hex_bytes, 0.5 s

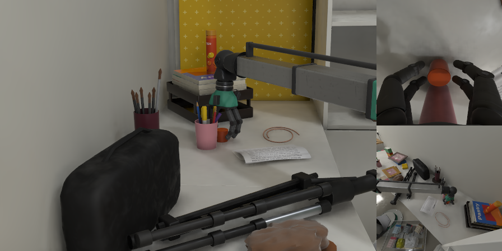R 99 566 1842, -7 99 -8, 79 1 -61, 56, tips 19 -36 146, 18 36 147, -18 36 147, -18 -35 147. Camera 592, -1 28 96, 100 3 0

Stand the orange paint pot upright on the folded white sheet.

800800800800800800D0E8008BC7F48007257E78007287E88008DA7E8
